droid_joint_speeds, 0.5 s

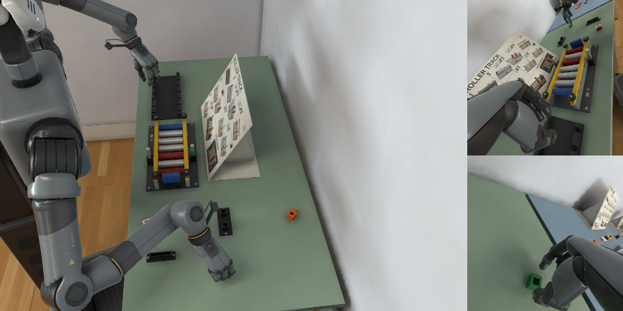R joints -19 43 -21 120 -6 -91 103, 380 -396 821, 0 0 -100, 32 -95 0, 19, tips 16 22 123, 26 71 125, 6 43 75, -13 40 67. L joints 26 113 -53 112 148 -41 -80, 410 418 954, 1 0 -100, -49 87 -1, 24, tips 17 -27 123, 25 -67 125, 6 -67 125, -13 -40 67. Torso joints 715. Base. Camera 169 -945 1932, 29 63 -72, 91 -41 1

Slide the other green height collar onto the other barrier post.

[0.01, -0.03, -0.04, -0.11, -0.04, 0.09, 0.03, 0.80, 0.000, 0.000, 0.000, 0.000, 0.000, 0.000, 0.000, 0.000, 0.000, 0.000, 0.000, 0.000, 0.00, 0.00, 0.00, 0.00, 0.00, 0.00, 0.00, 0.75, 0.000, 0.000, 0.000, 0.000, 0.000, 0.000, 0.000, 0.000, 0.000, 0.000, 0.000, 0.000, 0.000, 0.000, 0.000, 0.000]
